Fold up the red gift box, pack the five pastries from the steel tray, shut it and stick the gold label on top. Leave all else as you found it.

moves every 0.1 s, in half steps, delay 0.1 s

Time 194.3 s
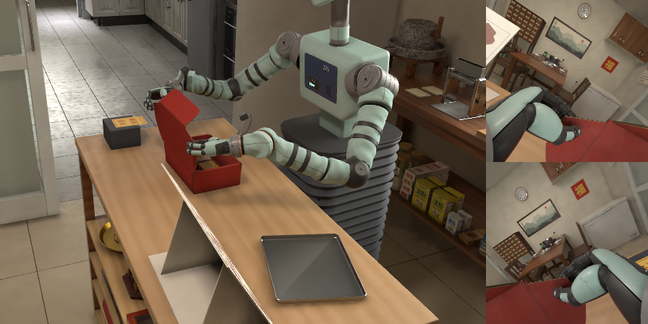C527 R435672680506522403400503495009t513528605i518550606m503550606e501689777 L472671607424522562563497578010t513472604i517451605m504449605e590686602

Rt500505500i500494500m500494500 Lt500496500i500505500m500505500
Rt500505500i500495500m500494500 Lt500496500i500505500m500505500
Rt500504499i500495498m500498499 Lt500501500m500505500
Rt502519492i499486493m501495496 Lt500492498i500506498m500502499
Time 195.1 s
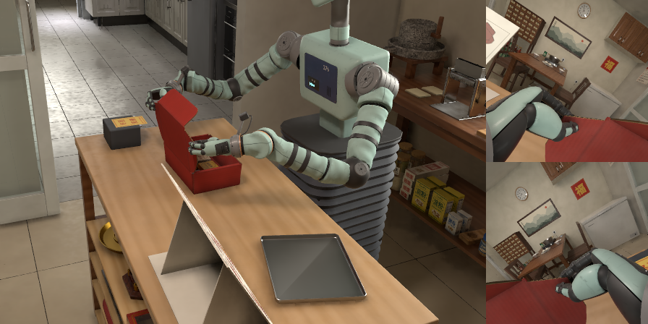C527 R436672679506522403400503495000t513534604i518544605m503544605e501689777 L472672607425522562563497578000t513467604i516457605m503456604e590686602

R503496501500502500500 L504496501498496501500t505469481i499523487
R511496503500514500500 L509496508497484499500
R521496506503528501500 L515496514499472498500
R527494504503536501500 L518496517499466498500
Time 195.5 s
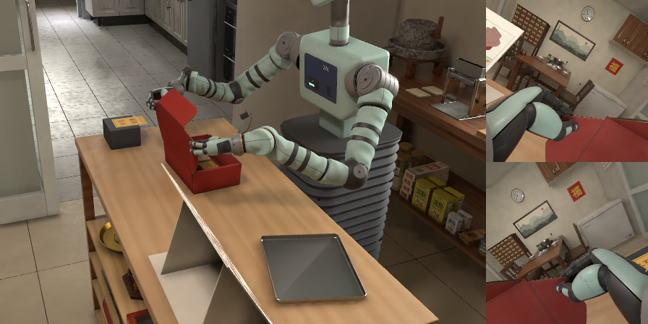C527 R437672680499522403400503502000t513535603i518544605m505544605e502692775 L473671608420523556557497582000t513466603i517457605m502456604e590689605

R527494500504536499500 L517494520497464499500
R526494496506536498500 L514494523496464495500
R529494493510534499500 L511494528495464491500
R532492489514530498500t505531482m500486492e530514436 L510492530496470487500t504471483i498524486m502512493e465512554
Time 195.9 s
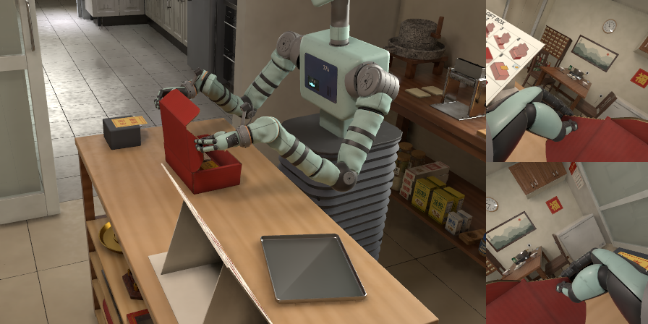C527 R441671681473527408404503529000t513535603i518544605m505545605e513702762 L477671611409527532532498595000t513465603i517456605m502455604e586700621

R532492488517524494500e509500449 L507492534496478482500e466496526
R530492484522516491500e490488457 L505492534494484477500e461486510
R526492483523508488500e480482464 L502492531494490475500e461480502
R515494489516504493500e484486478 L500492521496496482500e473484500
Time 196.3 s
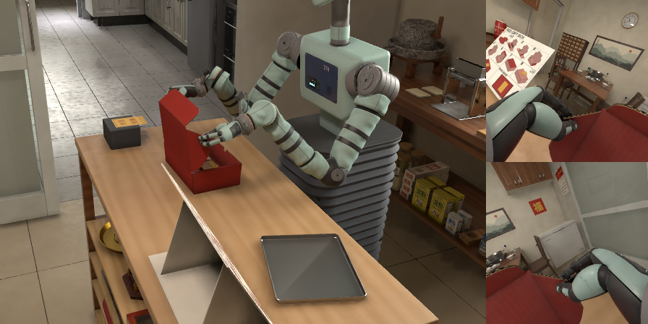C527 R447670679460541418410502544000t513534604i518544605m502543605e516703751 L479670616410541515516498599000t513465603i518456605m503456604e579701629

hold
Rt504533480m503489494
hold
hold
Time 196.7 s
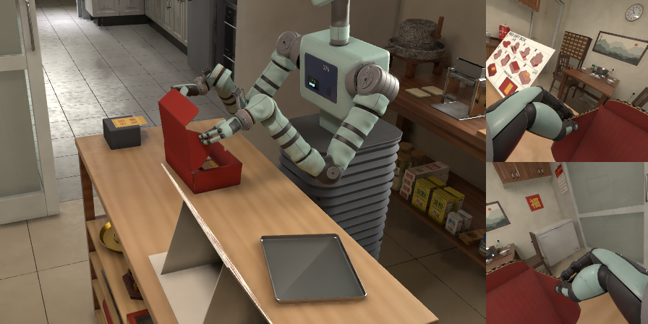C527 R447670679460546421411501546000t514534604i518543605m501542605e515702749 L479670617412546514514498599000t513466603i518456605m503457604e576699629

R514496491511490494500e482488497 L502496520498508488500e488488489
R523496486522484489500e469478495 L504494532494514475500e477478482
R524496484526482489500e472476486 L500494534493518471500t503469482i498525485m501509495e471476488
R525498481527480491500 L498496534494520475500
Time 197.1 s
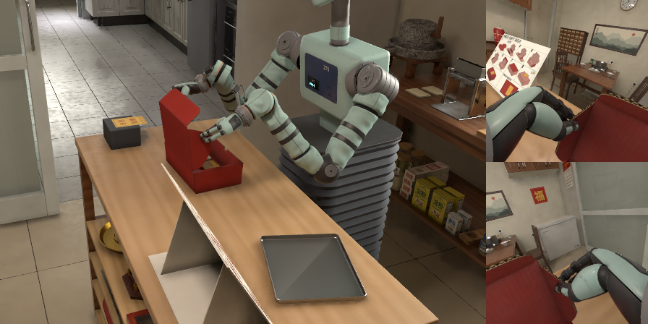C527 R450670677467555424408501540000t515534604i518544605m501542605e511699748 L480670620419556516519499598000t515467604i518456605m503458603e574697627

R535504484522484495500 L507504540494516481500
R544510488514488498500t501532481i497472485e502502499 L514510544492510490500e499502503
R534510487t502532480e498502507 L509510535496508495500t502468481i498528485e504500494
R518504486
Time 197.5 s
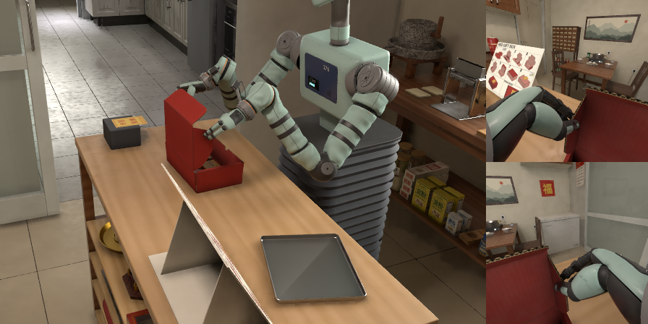C527 R456671677471566431406496535000t517535604i518550607m501543605e510698746 L483671625426566516524504597000t516466603i517451607m504455605e572696627

hold
L493504517
R511504488499490496500 L494506519
R523512494497488499500 L507510529502508499500
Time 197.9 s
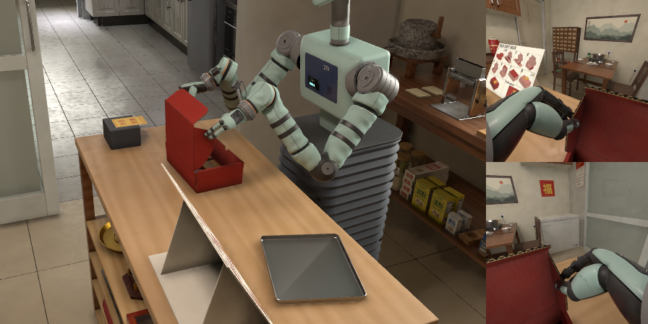C527 R457671677471566431407496535000t518536603i518551608m501543605e510698746 L483671626427566515524504597000t517465603i517450607m504455605e572696627

R539520502499488503500 L519518540500506500500
R542526505497488503500 L524526543499506504500
R539530504493488504500 L526532540499508509500
R537534503494490506500e518518555 L524538534497510509500e553520483
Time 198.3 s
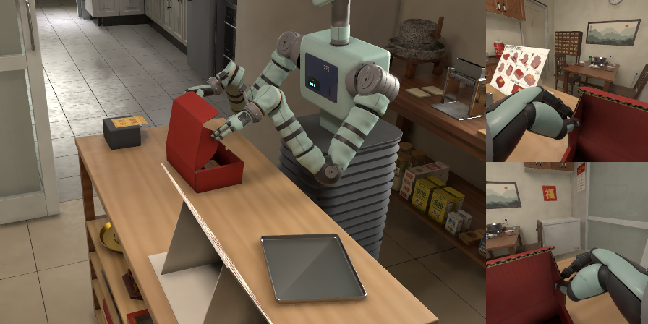C527 R463675680469564430406491533000t518536603i518552608m501543606e514702752 L489675631424564511521508597000t519464603i518448608m504455605e576700630

R532534502494492506500 L520538529498512507500e549514478
R520524496 L509528522e531508486
R510512491499490496500 L497516516504510499500
R505506488
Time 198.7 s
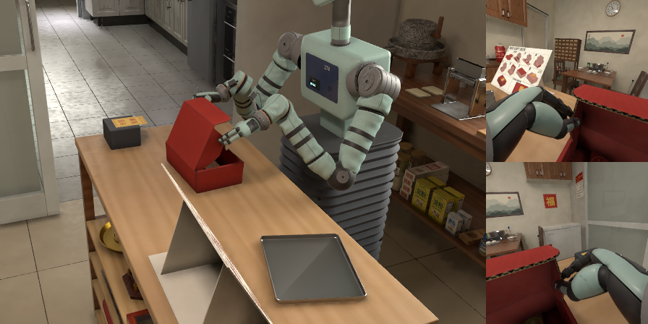C527 R468680682465560428407487534000t519536603i518553608m501543605e518705761 L494679634421560510522513597000t520464603i518448608m504455605e586703627

hold
R505506490499492496500 L493508511
R513518494498490501500 L501520515501512502500
R521532500496486506500 L510536518498516507500
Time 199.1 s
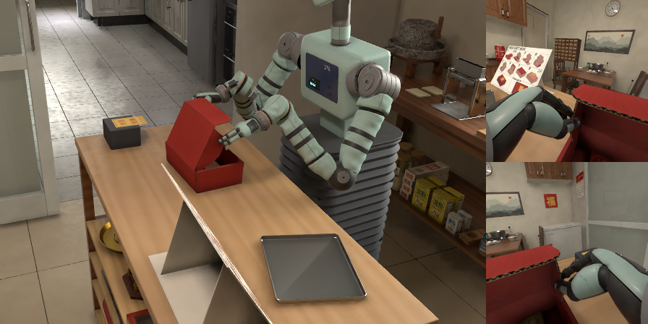C527 R468681683466559427407486533000t519536603i518553608m501543605e519705762 L494680634420559510522513597000t520464603i518448608m504456605e587703627

R522540503496484506500 L514542518498516507500
R520542504496484506500 L513544515497516505500
R515544506496484506500i497466483m503491494e506492563 L510546511496516506500e550490461
R512540505496486506500e502488558 L507544508496516506500e545488462
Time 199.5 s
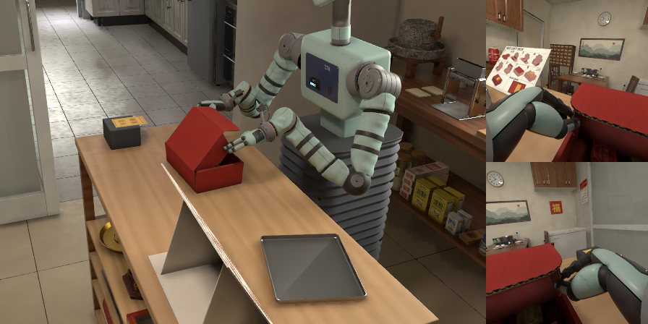C527 R472688685465555424406480528000t519535603i518553608m501542605e522706773 L498688636417555512527520594000t520465603i518448608m504457604e597705623

R508526499499488503500 L504528507
L500512506502510499500i498533483m500508496
L498504507504508499500
hold
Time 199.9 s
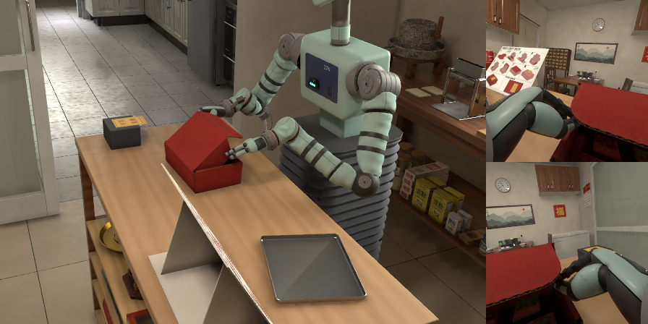C527 R472693686466553422406477526000t519535603i518553608m501542604e523705781 L499692636416553514530523593000t520465603i517448608m503458604e603704619

Rt498529483i497468484m503493496 L497504505t497472484i498531485m501506497
R502500499t496523489i498473489m502496498 L500504500t496478489i499527488m501503498
R499500504t496515494i499481494m501497499 L503502497t495484493i499522492m501501500
Rt497506498i499494499m499499500 L502502499t494487495i499519493m501499501
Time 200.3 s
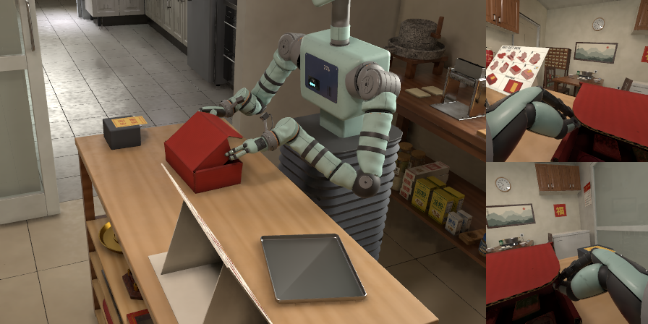C527 R472693687466553422406477525000t520534604i518551608m503542604e523705781 L500693635416553514530523593000t520466604i518449608m503458603e604704618

Rt499501499i500502500m499500500 Lt494489496i499516495m500499501
Rt499501499i499503500m499502500 Lt494491496i499514495m500498501
Rt500500499i500504500m499503500 Lt494492497i500513496m500498501
Rt500499499i500504500m499503500 Li500512496m500499500
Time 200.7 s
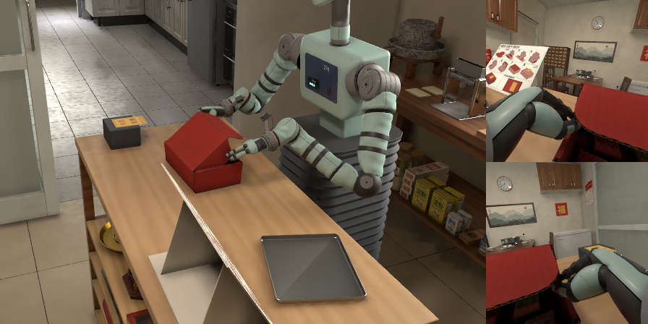C527 R472693687468553422405478523004t520532604i518552608m502543604e523704783 L500693635417553516531522592002t519468604i517449607m503457604e604703618

Rt499496500i500509499m499507500 Lt495493498i500511497
Rt495491500i500510497m500510500
Rt494492501i500508496m501508501 Lt495493498
Rt495496501i500500498 Li500510497
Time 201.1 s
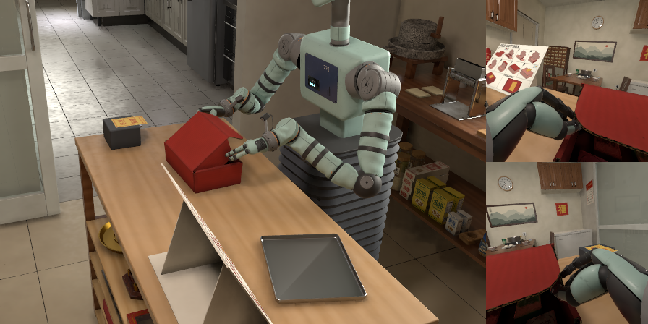C527 R472693687469553421405478523017t517526604i517559606m501551604e523704783 L500693635417553516531522592003t519469605i518450607m503456604e605703618

Ri500495500m502502501 Lt495493498
Rt498501500i500494501
Ri500496500
hold
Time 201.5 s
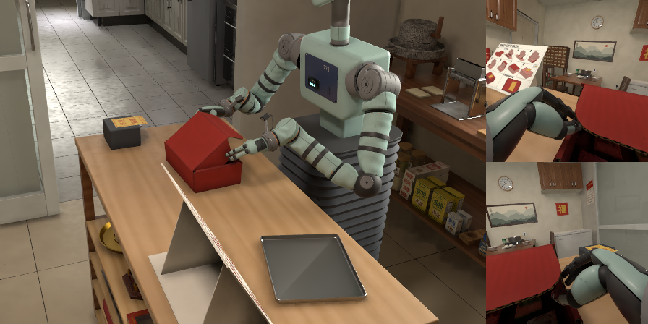C527 R472693687469553421405478523019t513524605i517556605m503554605e523704783 L500693635417553516532521592004t519469605i518450607m503456604e604703617

Ri500498500 Lt496493497
R501496504498498501500t500499500m500501500
R507494515498486501500 Lt496493498i499509497
R509490527500472500500t500497500i501501500m500503500
R499488542502468499500i501503500
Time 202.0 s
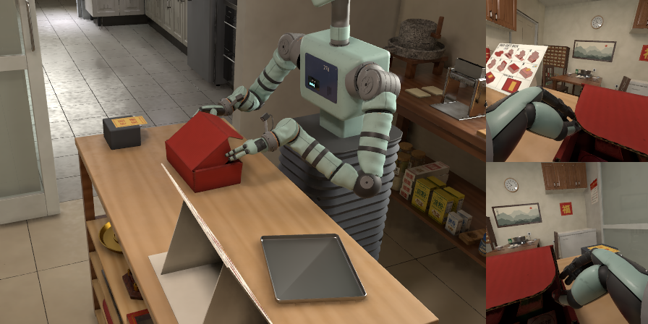C527 R473693688475553419404478516019t513523605i517555606m503555605e522703787 L500693635417553517532521592004t519469605i518450607m503456604e604703617

R487484551502468499500e456406598
R483474544510470499500t500494500i500506500m500506500
R482464529518474498500t500498500i499502500m500502500
R483460512525480498500t500494500i499506500m500506500
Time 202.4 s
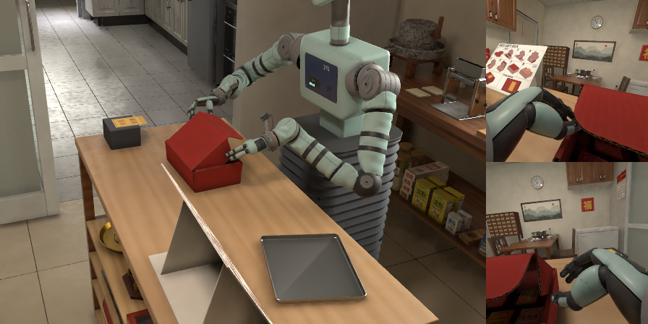C527 R471689698495558419403479492028t513519605i518560606m503560606e512684806 L500693635417553516532522592003t518469605i518449607m503456604e605703617

R487458500528484497500t500499500i500501500m500501500
R491458497530486496500t500494500i500506500m500506500
R490460495531486498500t500499500i500501500m500501500
R491460490531486498500t500494500i500506500m500506500
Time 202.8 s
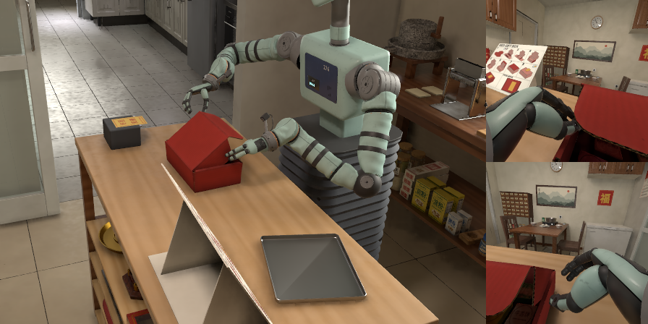C527 R468681698505574433404485476037t512515605i518564606m503564606e499662808 L500693635417553516532522592003t518469605i518450607m503456604e605703617

R496460487530486496500t500498500i500501500m500501500
R501464477530486496500t500493500i500506500m500506500
R508470466533486498500t500498500i500501500m500501500
R522480445531486498500t500494500i500506500m500506500
